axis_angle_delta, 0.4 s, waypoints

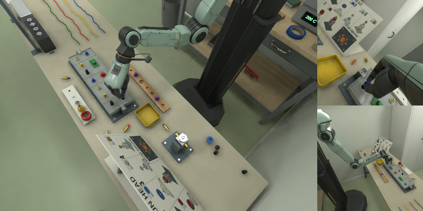R 679 98 92, 4 3 -100, 84 55 5, 0, tips 19 43 148, 22 68 150, 8 54 76, -13 52 68. Camera 744 554 799, -24 -41 -88, -90 44 4

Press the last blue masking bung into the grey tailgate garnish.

position: 0.0 0.1 -1.1; rotation: -0.55 -0.80 0.24 0.1; thumb: 0.2 1.6 -0.5; index: 0.3 -1.6 -0.6; middle: 0.0 0.0 0.0; ring: 0.0 0.0 0.0
